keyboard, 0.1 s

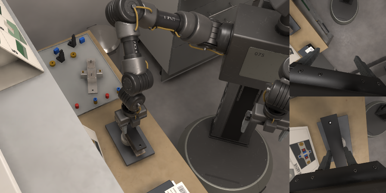R 15 1399 827, 0 100 0, 88 0 47, 39. L 435 1160 680, 0 100 0, 97 0 -25, 110. Base. Camera 1502, 4 82 57, 100 -5 0

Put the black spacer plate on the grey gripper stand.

R> f2 x11
